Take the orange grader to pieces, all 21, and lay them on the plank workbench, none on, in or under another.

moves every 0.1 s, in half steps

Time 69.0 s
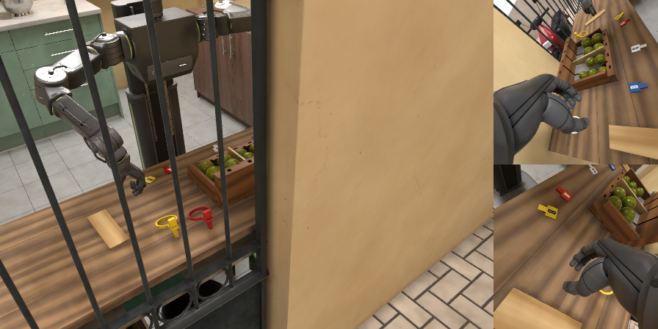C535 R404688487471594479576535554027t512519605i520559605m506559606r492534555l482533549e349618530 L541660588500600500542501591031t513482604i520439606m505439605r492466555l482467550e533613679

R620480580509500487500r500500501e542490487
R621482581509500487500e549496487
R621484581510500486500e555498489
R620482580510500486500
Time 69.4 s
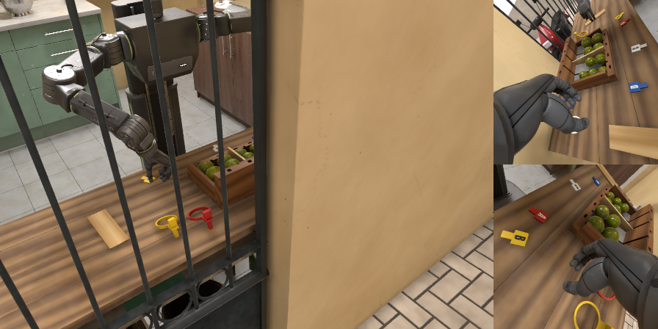C535 R424685500477596484578528556027t512520605i520559605m506559606r492534556l482533550e356616529 L541660588500600500542501591031t513482604i520439606m505439605r492466555l482467550e533613679

R622482578510500486500
R620484580509500487500
R621484581509500487500e576502492
R620484580509500487500e579500497
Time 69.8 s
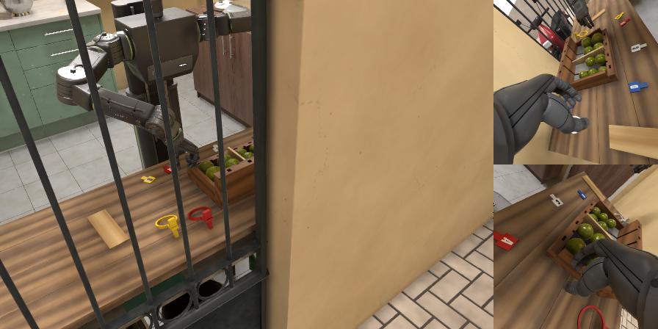C535 R447682514484598489580519557027t512520605i520559605m506559606r492534556l482533550e367617527 L541660588500600500542500591031t513482604i520439606m505439605r492466555l482467550e533613679

R620482580509500487500e584498501
R620482580507500486500e588502503
R620482580509500485500e591506508
R619484578509500485500
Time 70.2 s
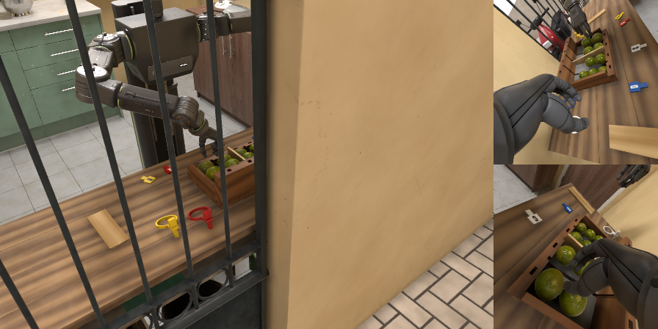C535 R467680527491599494581511558027t512520605i520559605m506559606r492534556l482533550e381616527 L541660588500600500542501591031t513482604i520439606m505439605r492466555l482467550e533613679

R613486575510500486500
R599494565509502487500
R580504553509502487500
R550518534505500490500
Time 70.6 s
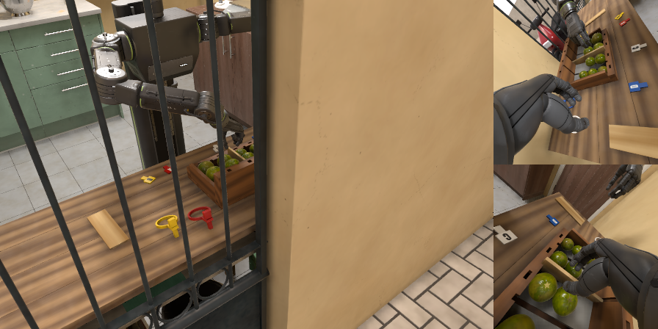C535 R483679538497600499582503558027t512520605i520559605m506559606r492534556l482533550e394619530 L541660588500600499542501591031t513482604i520439606m505439605r492466555l482467550e533613679

R526524519
R509522506501500494500
hold
hold
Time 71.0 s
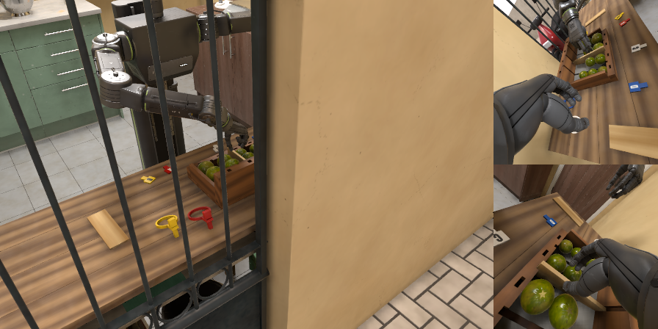C535 R486682539500600500581500558027t512520605i520559605m506559606r492534556l482533550e396622531 L541660588500600499542501591031t513482604i520439606m505439605r492466555l482467550e533613679

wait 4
R496498500
hold
R496498500
hold
hold
R496522500t500505500i500496501m500494500e507508503 L497494502
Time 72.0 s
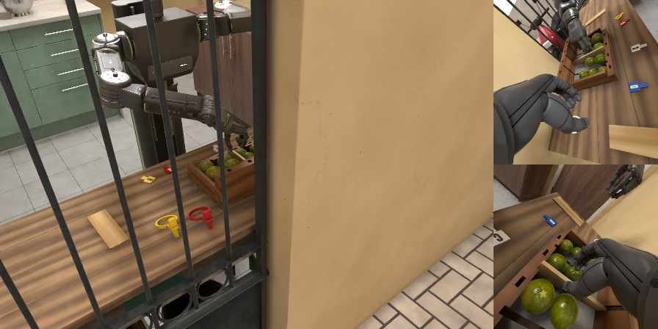C535 R486682539500600500581500558027t512520605i520559605m506559606r492534556l482533550e396622531 L541660588500600499542501591031t513482604i520439606m505439605r492466555l482467550e533613680

R496544500e510518505 L496490500
R496550500t500505500i500495500m500494500e513524506 L494484499
R496540500t500505500i500493500m500494500e508520505 L492482495
Rt500505500i500493500m500494500e507516503 L487484487502498499500
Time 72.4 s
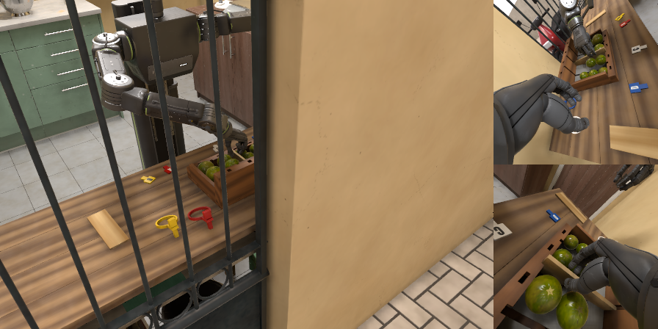C535 R485689539500600500581500558015t513525605i520553606m506552606r492534556l482533550e397625532 L541658588500600499542501591031t513482604i520439606m505439605r492466555l482467550e533612679

Rt500505500i500494500m500494500 L480490480
Rt500505499i500493499m500494499 L473500472503496498500
R497500499t500505500i500494499m500499499 L467506467
R497500499t500501500i500497499m499497499 L463510462502496499500
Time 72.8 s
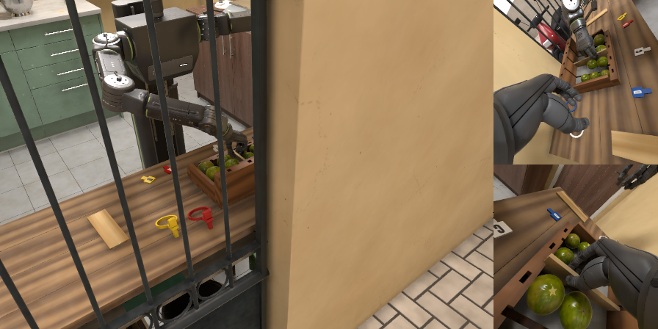C535 R486690539500600500581500558005t513530605i520547606m506548606r492534556l482533550e397626532 L537658584500600501540499592031t513482604i520439606m505439605r492466555l482467550e533611676

R497498499t501507498i499496498m499495498r500500499 L460512459502496499500
R496484500t501512495i498493497m499492497r500500497l500500498 L457514456504496500500
R497464499t502515494i498491497m499491496l501500498 L457514456503496498500
R497430499 L457514456503496498500
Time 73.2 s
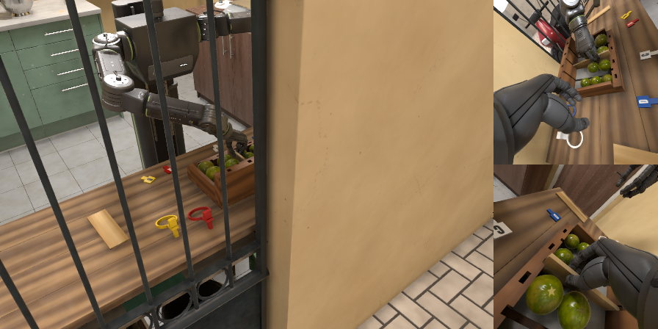C535 R486689539500600500581500558004t513531604i520547606m505547606r492534553l482533548e397625531 L531660577501600503538497592031t513482604i520439606m505439605r492466555l482467550e534611670

R495402503r500500498l501500498 L456514457502496499500
R488378515498500501500t501514495r500500498e486430493 L457514456502496499500e499492451
R475374523498500504500r500500498l500500498e474418493 L457514456502496499500
R449392514495500508500r500500498l500500498 L459514455502496499500
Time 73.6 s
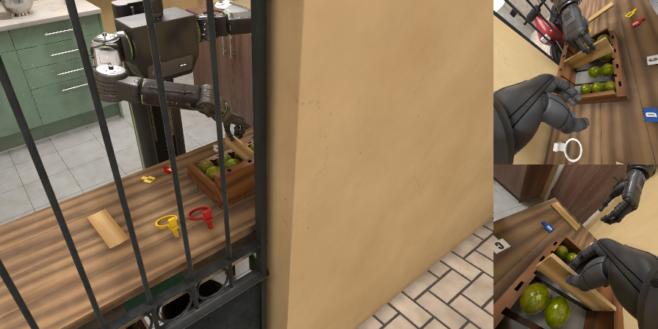C535 R484672541500600499582501558003t512531604i520546606m505547606r492534551l483533546e394615530 L525663569501600505536495593031t513482604i520439606m505439605r492466555l482467550e534610662

R422424490495500510500 L457514456502496499500
R397464466493500512500r499500498l500500498 L457514456502496499500
R379498449493500512500 L456514454503496498500
R372520442491500513500e404498491 L457516456503496498500
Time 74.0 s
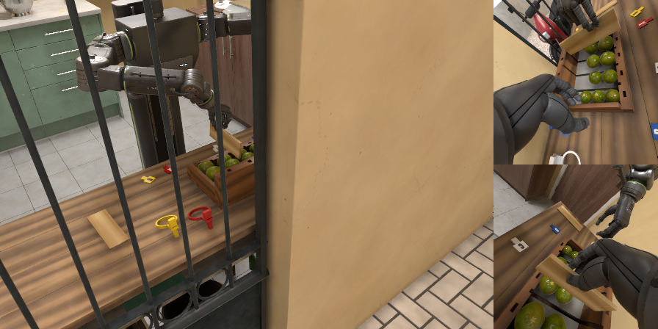C535 R470663537495600495582507557003t512531604i520546606m505547606r492533549l482533544e381608528 L518666562502600506534493594031t513482604i520439606m505439605r492466555l482467550e533610654

R368530440493500514500m500492496r500501499l500501499e404502495 L457516456
R368532440493500514500e407504500 L459514458502496499500
R368534440493498514500e408508505 L459514458502496499500
R368534440491498515500 L459514458502496499500
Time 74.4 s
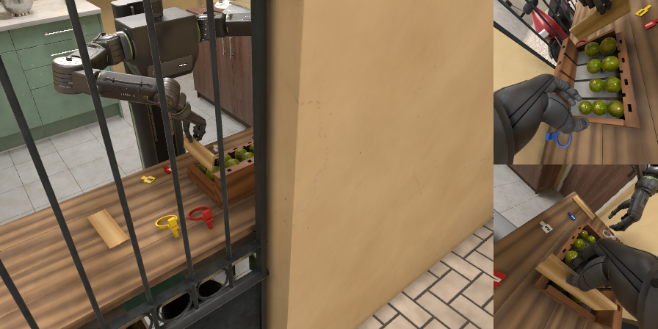C535 R452667528489599491581514557003t512531604i520546606m505547606r492534548l482534543e365609528 L513668556502600508532492594031t513482604i520439606m505439605r492466555l482467550e531609645

R366534439491500515500t502515494r500501499l500501499 L460514457502496499500
R366534439491500515500 L460514457502496499500
R368534440490500514500 L460516457502496499500e477500441
R368534440490500514500e427510523 L460516459502496499500e476498444
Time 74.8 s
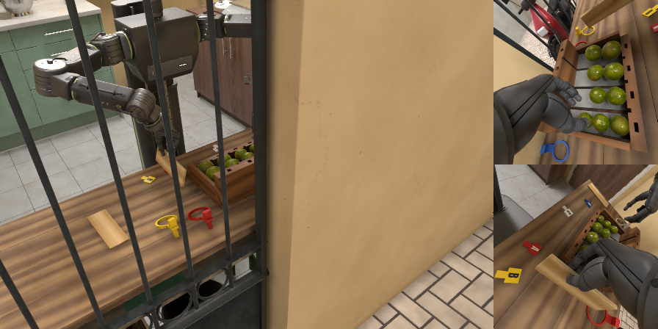C535 R427673516481597486579524556003t512531604i520546606m505547606r492535547l482535543e350611530 L505671547502599510530490595031t513482604i520439606m505439605r492466555l482467550e528610636

R368534440490500514500e434508523 L462514460503496498500
R369534441491500515500 L465512463
R376536444491500515500 L469512467501496497500
R393546452491500515500 L473512472501496497500
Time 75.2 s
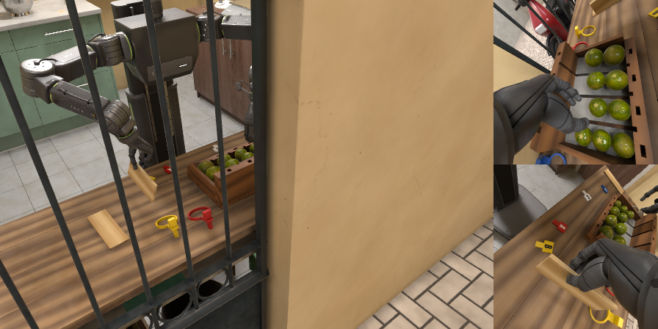C535 R406679506474595481577532555003t512531604i520546606m505547606r492535547l482535542e339613535 L499673541503599512528488595031t513482604i520439606m505439605r492466555l482467550e524610628

R414558463490500514500 L476516477502496499500
R443564477491500513500 L483520485502496499500
R466564488493500512500 L489522490502496499500
R485552495 L493520497
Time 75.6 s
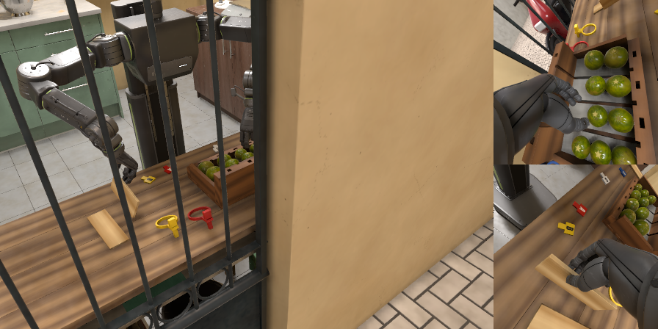C535 R395689501467592477575540553003t512531604i520546606m505547606r492535547l482535542e336616536 L496677537503599513525486596031t513482604i520439606m505439605r492466555l482467550e521611623

R494538499496500505500 L498518501
R498522501 L499514503
L500512504
Ri497492496r500501500
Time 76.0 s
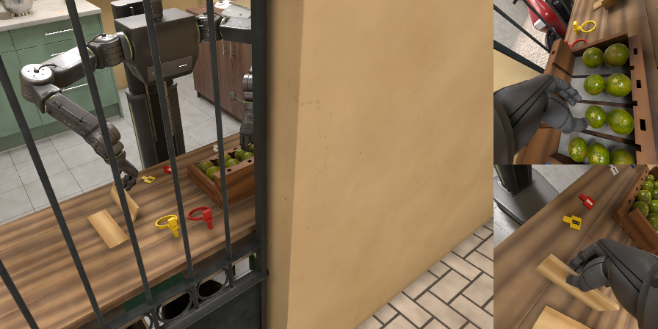C535 R394694500465591476574542552003t512531604i520546606m505547606r492535547l482535542e337617535 L496679537504599513525486596031t513482604i520439606m505439605r492466555l482467550e521612622

hold
hold
hold
L499498503
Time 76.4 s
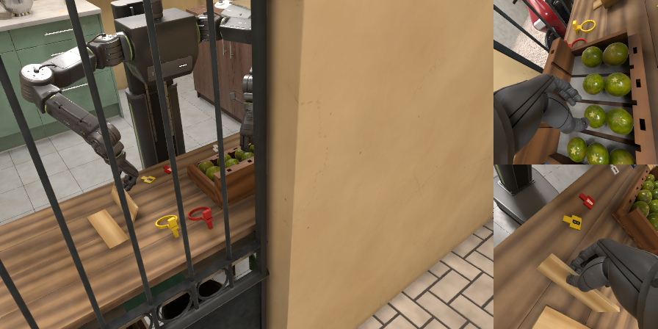C535 R394694500465591476574543552003t512531604i519546605m505547606r492536547l482535542e337618535 L496680537504599513525486596031t513482604i520439606m505439605r492466555l482467550e521613622

hold
R502496503
R503496505 L500498504
hold
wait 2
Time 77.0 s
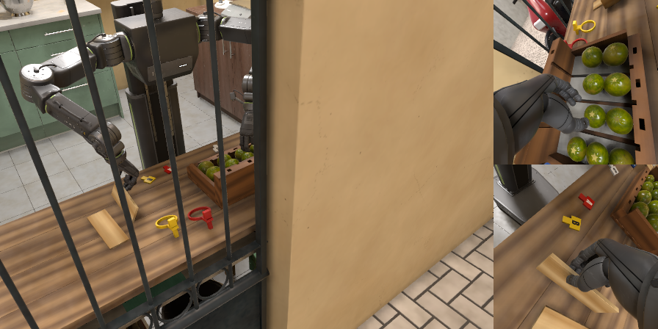C535 R394694501465591476574543552003t512531604i519546605m505547606r492536547l482535542e337617535 L496680537504599513525486596031t513482604i520439606m505439605r492466555l482467550e521612623

hold
Lt500501500i500499500m500501500
Lt500506501i499492501m500508497
Lt499516501i496482501m499520483
Lt500524500i496476499m500523466
Lt500522498i495481497m501516466
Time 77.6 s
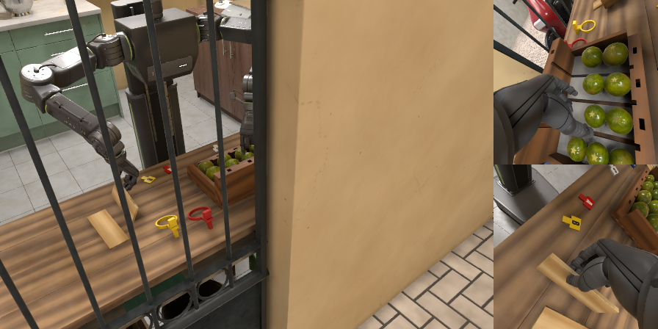C535 R394694501465591476574543552003t512531604i519546605m505547606r492536547l482535542e337617535 L496680537504599513525486596049t512501605i516417606m505462579r492466555l482467550e521612623

Li496490497m501505479
Lm500500490
Ri500492497 Lm500499495
hold
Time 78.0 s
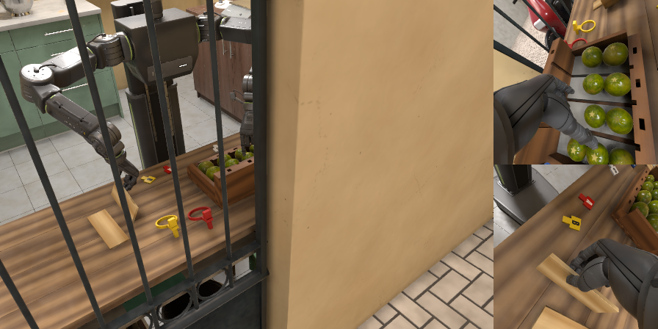C535 R394694501465591476574543552003t512531604i519546605m505547606r492536547l482535542e337617535 L496680537504599513525486596059t512510603i513413605m505463564r492466555l482467550e521612623

R502502503t501507498i499496499m500496498 L499500503t500495501i500506501
R504510507t499500500i499500500m500499500 L499506503t500489501i500511500
R508520509t500499500i499501500m500501500e515502493 L500514504t500487501i500511500
R511530510t500499500i499502500m500502500e518502491 L499524506t500497501i500499500
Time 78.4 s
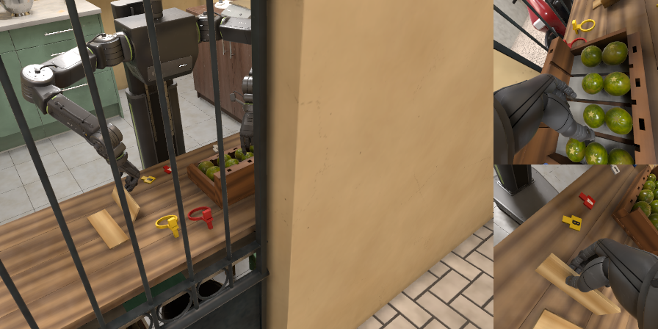C535 R395696501465590476574543552007t512529605i519548606m505548606r492536547l482535542e338618535 L496681537504599513525486596042t513499605i513425606m505463562r492466555l482467550e521613622

R512534511t500498500i499502500m500503500 L500532507t500491500i500504500m500500498r500500499l500500499
R512534511t500498500i499503500m500503500 L500540507t500497499i500501499m500501500r500500501l500500499
R517524515t500491499i500509499m500510499r500500501l500499503 L500540507500500500500t500499499i500500499l500500501e496518493
R526512521t501487499i501513499m500511499r500498505 L500540507t500500499i500500499m500500501l500500501
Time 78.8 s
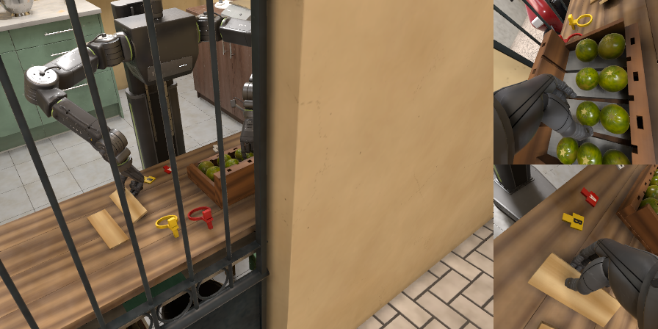C535 R398701503465590476574543552019t512523604i519554605m505555606r492536548l482534544e340619534 L496688538504599514525486596040t513496604i513424606m505464562r492466556l482467550e521616622

R530492524i501512499r500499504l501498505 L500534507t500495500i500505500r499500500l501500500
R522470519t500496500i501505500l500499502 L500532507t500499500i500501500l500500499
R511456510t500501501i501500501m500501500r500498503l500500501 L502524506i499500500
R503456505i500498501r500498503l500500501 L502516506t500502500i500499500
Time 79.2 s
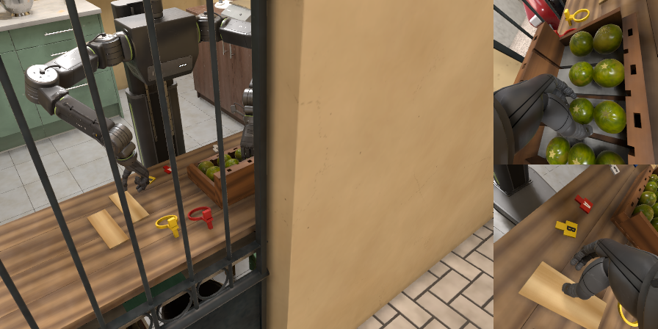C535 R401697505465590475574543552032t513517604i520562605m505561605r492534553l482533547e341618533 L496693539504599514525486596037t513495604i512427605m505463562r491467556l482467550e521618621

R499466503i500498500 L500510504
Rr500500501
Rr500501501l500500501
Rl500500501
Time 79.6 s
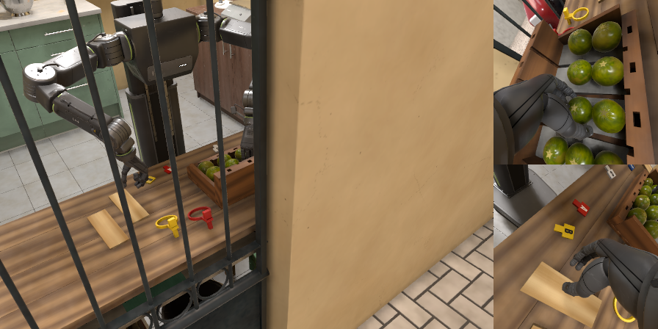C535 R401694505465591476574543552031t513518605i520560605m505561605r492534555l482533549e340617534 L496694539504599514525486596037t513495604i513427606m505463562r491467556l482467550e521619621

Rl500500501
Rl500500501
R501496502l501500501 Lt500497500i500502500
R502488503 Lt500491500i500508500
R508480505 Lt500488500i500511500
R523472509501502497500 Lt500489500i500511500
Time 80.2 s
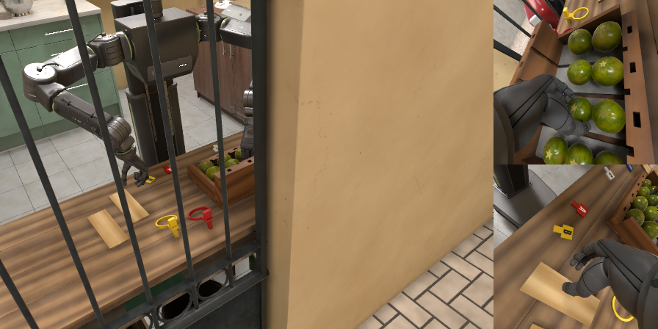C535 R401693505465590476574543552031t513518605i520560605m505561605r492534555l482533550e340616534 L496694539504599514525486596028t513489604i513433606m505463562r491467556l482467550e521619621

R542470513501508497500 Lt500499500i500501500
R567472519501516494500 Lt500495499i500506499m500500498r500499498l500500499
R588474522500522493500 Lt501490498i501510498m500500497r500500497l501500498
R599476524501526490500e558490479 L501492502i501511498
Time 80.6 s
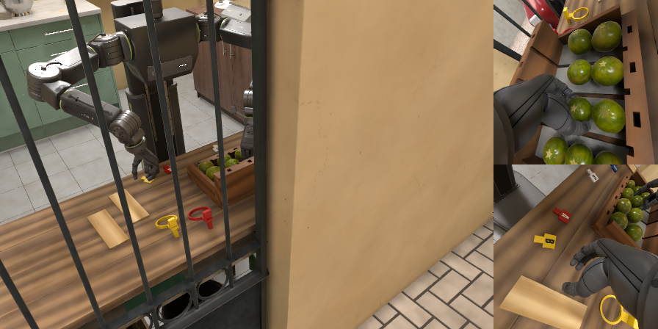C535 R412688508466592479579540546031t513518605i520560605m505561605r492534555l482533550e344615532 L496694539504599514525486596027t513488604i513434605m505463560r491466553l482467548e521619621

R603476527502528489500e565486479 L500482500t501486498i502513498m500500497r500500498l501499498
R606476527502530489500 L500464500r500500498l501500498
R607476529502530489500 L501450502501500502500i501512498m500500497r500500498l500500498
R607476529502530489500 L515430516r500500498l500500498
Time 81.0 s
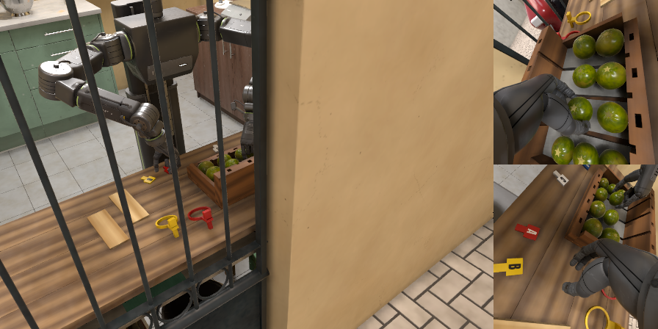C535 R430685512468594486588535532031t513518605i520560605m505561605r492534555l482533550e355613529 L496688538503599514525486596026t513487604i513434605m505463557r491467551l482467546e521617622

R605476530501530487500 L533422536504500502500
R605476530501530487500 L551432565505498504500m500500498r500499498l500499498e536466563
R605476530500530488500 L567452585505498504500e541474583
R606476527501530490500e579486497 L577472601505500504500e542486594
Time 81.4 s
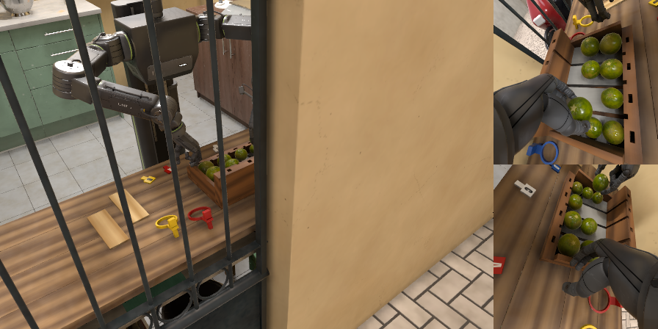C535 R447681517472596492594529517031t513518605i520560605m505561605r492534555l482533550e366612527 L504678548502599516524484596026t513487604i513435605m505463555r492466549l482466544e526611631

R606476527502530489500e581486500 L583484606506500506500m500499498r500499498l500499499e539496601
R606476527501530487500e583486504 L583500606508500505500
R604476528501530487500 L579518604
R603476527500530488500 L565548586507500503500
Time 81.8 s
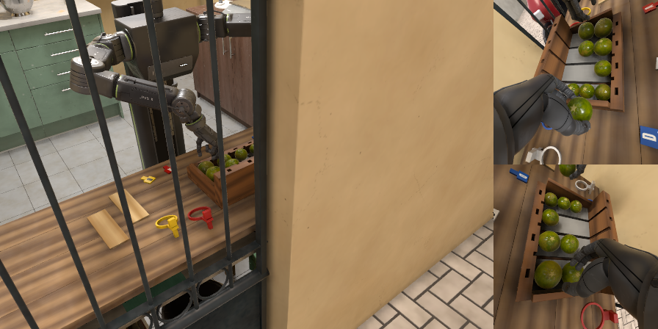C535 R462678520476597497597524503031t513518605i520560605m505561605r492534555l482533550e379609528 L516678563500598518524482595026t513487604i513435605m505462553r492465547l482465543e532611648

R600476526501530487500 L548574567507498503500
R593478523500528488500 L529588541508498505500
R582484521501528487500 L514588522508498505500
R566496517501528490500e556496516 L506576510e496534479
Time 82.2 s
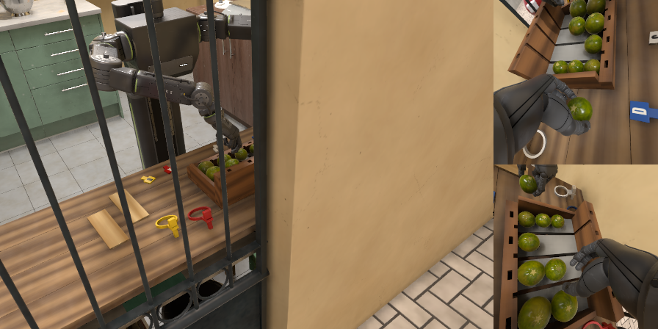C535 R480674525482598502597518485031t513518605i520560605m505561605r492534555l482533550e391608530 L523693572497597523524479595026t513487604i513435605m505462553r492465547l482465543e533618653

R546510516501526490500e542500513 L500564504504500502500e493526478
R525518510500518493500e527502509 L498546504
R509520506 L497532502
R499516503 L496518500
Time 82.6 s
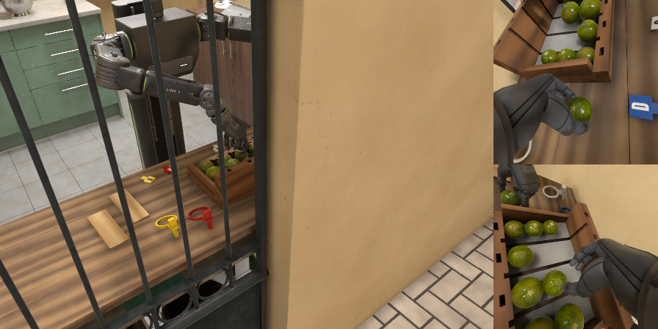C535 R485677526486599504596515475031t513518605i520560605m505561605r492534555l482533550e397608531 L523700572496597524524478594026t513487604i513435605m505462553r492465547l482465543e533621651

hold
hold
hold
hold
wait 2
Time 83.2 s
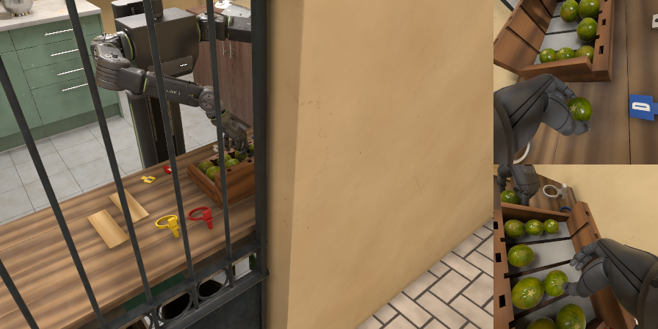C535 R485678526486599503596514475031t513518605i520560605m505561605r492534555l482533550e397609531 L523701572496597524524478594026t513487604i513435605m505462553r492465547l482465543e533622651

R494498499
hold
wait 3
Ri500502501m500499500
Rt500494501i499509502m499493497
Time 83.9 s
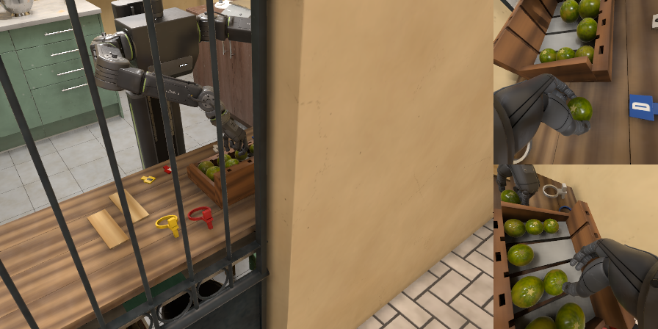C535 R485678526486599503596514475031t513518605i520561605m505561605r492534555l482533550e396609531 L523701572496597524524478594026t513487604i513435605m505462553r492465547l482465543e533622651

Rt500484501i497518501m499482483
Rt500476499i495523498m500477467
R498500501t500478498i495519497m501484463
Ri496511497m501494476
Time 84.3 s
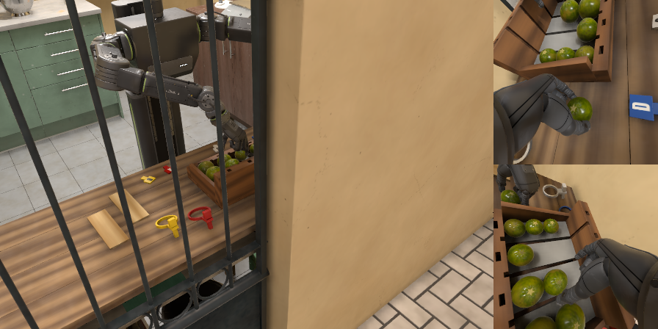C535 R485678526486599503596514475053t513496605i515585605m505537573r492534555l482533550e396609531 L523701572496597524524478594026t513487604i513435605m505462553r492465547l482465543e533622651

Rm500499492
Rm500500497
hold
hold
hold
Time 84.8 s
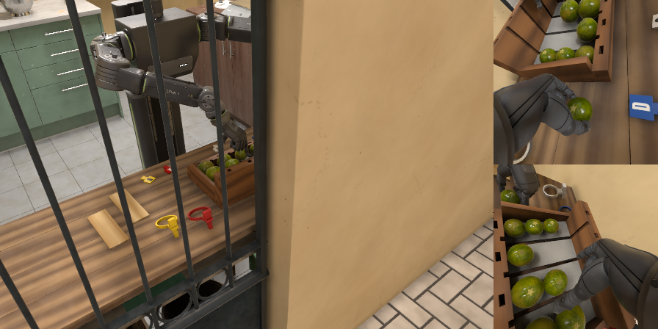C535 R485678526486599503596514475059t513490603i513586605m505536563r492534555l482533550e396609531 L523701572496597524524478594026t513487604i513435605m505462553r492465547l482465543e533622651

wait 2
R496500500t500502500i499499500 Lt500488499r500499500
R494516502t500509501i499495500 Lt500494500i501506500
R492534503t500509501i500496500 Lt501500500i500499500r500501500
R489556502t500508501i500499499 Lt500501500r500501500
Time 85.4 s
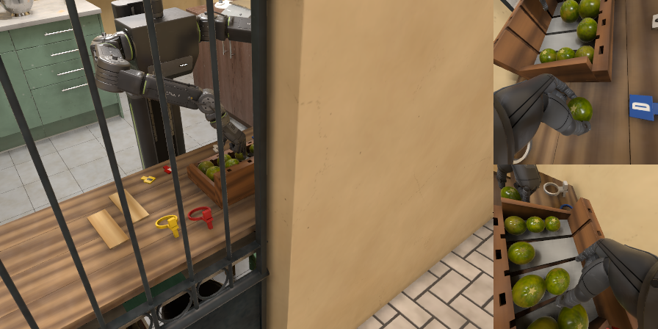C535 R484681526486599504596514475047t513498604i513578607m505536563r492534555l482533550e396610531 L523701572496597524524478595028t513489605i513433605m505462553r492465548l482465543e533622651

R488570503t500505500 Lt500501500i500498500
R488566503i500503498 Lt500502500i500498500
R491552504t500501500i500505499 Lt500503500i500497500
R492530503t500505501i500502500m500500499 Lt500509500i500492500m500501504r500500502l500500502
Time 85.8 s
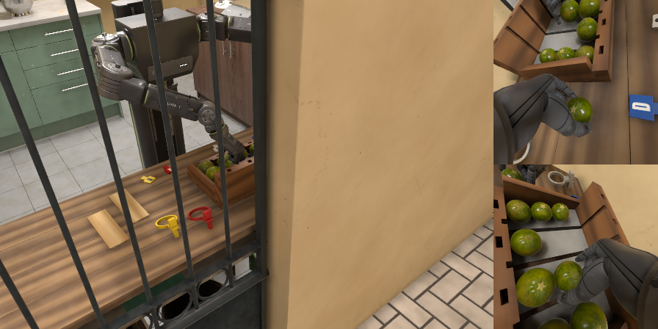C535 R483692527486599504596514475044t513502604i513579607m505536563r492534555l482533550e397616531 L523701572496597524524478594033t513491605i513431605m505462553r492465548l482465543e533622651

Rt500501500i500505498m500501500 Lt500507500m500500505r500501505l500500503
Ri500501499 Lm500500505l500501503
Ri500500499 Lt500501500m500500505l501502505
Ri500496500 Lm500501504r500500502l501502503
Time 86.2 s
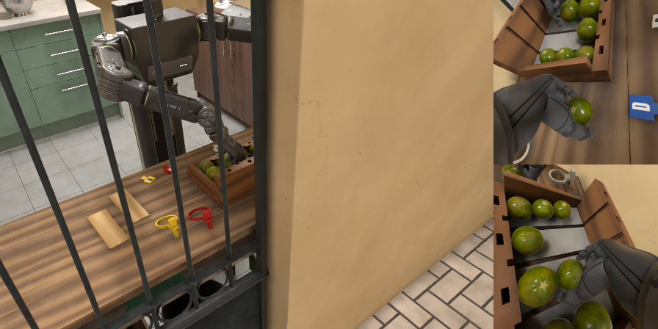C535 R482693527486599503596514475043t513503604i513580606m505537562r492534555l482533550e397617531 L523701572496597524524478594041t513498605i513424605m505463560r492466552l482467548e533622651

Ri500496500 Lr500500502l501501502
Rt500503500 Ll500500501
Rt500508501i500494501m500499498r500500499l500500499 Lm500500501r500500502l500500501
Rt500499500i500499500m500499500r500500501l500500501 L497498499
Rl500500501
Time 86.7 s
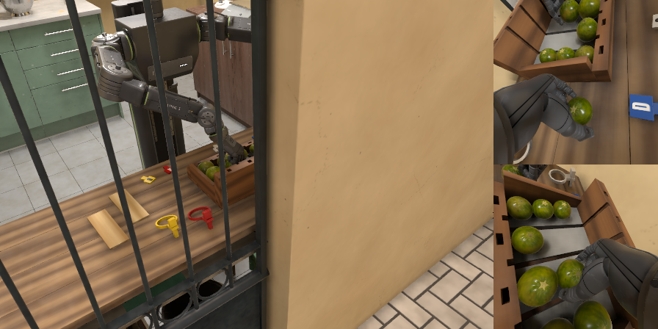C535 R482693527486599503596514475036t513507605i513574606m505536561r492534555l482533549e397617531 L523701572496597524524478594041t513497605i513424605m505464562r492466555l482467550e533622651

Rm500500501r500500501
hold
Ri500501500
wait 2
Rt500506500i500495500 L498490501t500496500i500505500
Rt500512500i500490500 L498480501
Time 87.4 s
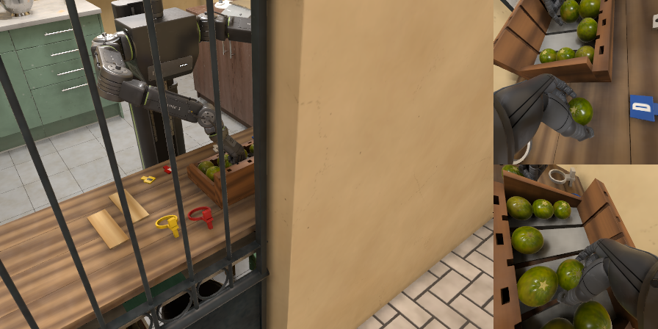C535 R482693527486599503596514475040t513503604i513575606m505536562r492534556l482533550e397617531 L523701572496597524524478594040t513497605i513425605m505464562r492466555l482467550e533622651

Rt500512500i500490500 L498464501i500505500
Rt500510500 L497448499t500497500i500503500
Rt500501500i501498500r500500499l500500499 L494430499499500498500t500497500
R498498501t500505500i501493500m500500498r500500498l500500498 L493416493500498496500t500497500
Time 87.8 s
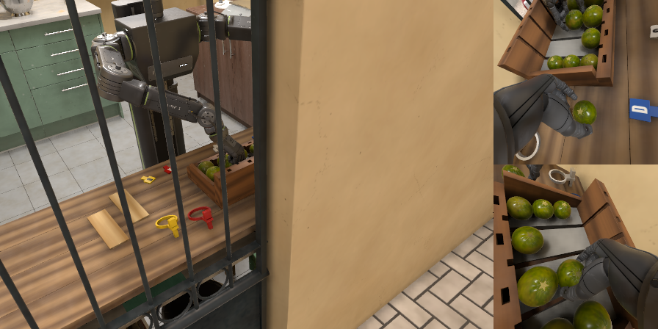C535 R482693527486599503596514475031t513510605i513570606m505536562r492534556l482533550e397617531 L523694572496597523524478595033t513492605i513431605m505464562r492466555l482467550e533619652

R500492500t501509499i501489499m500500497r500500497 L489412479498498489500t500497500i500505500m500500499e498456489
R500484500l501500498 L480418461497496485500t500499500i500501500m501500500e493452471
R500464500t501513498i501488498m500500497r500500498l501500498 L470438438495496482500i500499500m501500500e486456445
R496444498i501487498r500500498 L464458421496494479500m500500501
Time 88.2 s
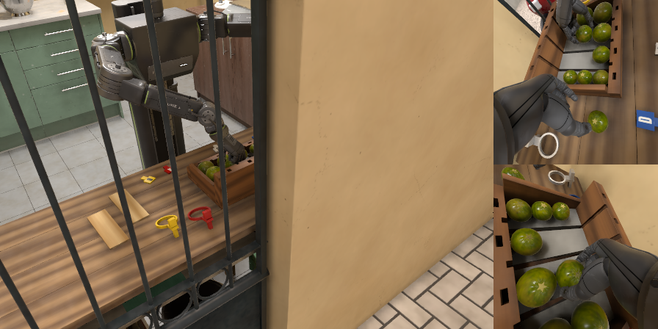C535 R483691526486599503596514475030t513510605i513568605m505536559r492534553l483533548e397616531 L521681566502598522521478595030t513490605i513432605m506464562r492466555l482467550e533611650

R471426492503498501500t500513498m500500497r500500498l500500498e464456492 L459474410496494479500
R439422490504494502500r500500498l500500498 L457482407496494479500
R402436485504492502500 L456488409494494480500
R376458485505492504500m500500498r500500498l500500498 L458492413493496478500
